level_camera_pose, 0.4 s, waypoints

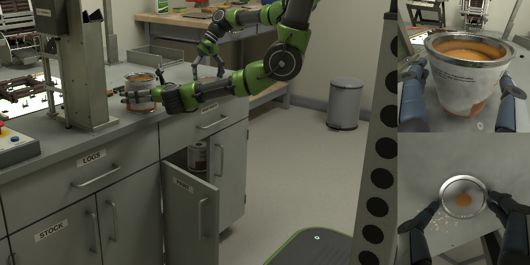R 36 491 1848, 1 100 0, 93 -1 36, 92, tips 0 -55 146, 12 54 147, -12 54 147. L -200 449 1470, -77 16 62, 63 0 78, 126, tips 0 75 145, 12 -74 147, -12 -74 147. Camera 1310, 0 38 93, 100 0 0
R509623712501600500593499536092t500500500i500500500m500500500 L450612618423516562563500578126t500500500i500500500m500500500

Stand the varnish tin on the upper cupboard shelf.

R509624712501600500593499536093 L448613619423517562563500578126
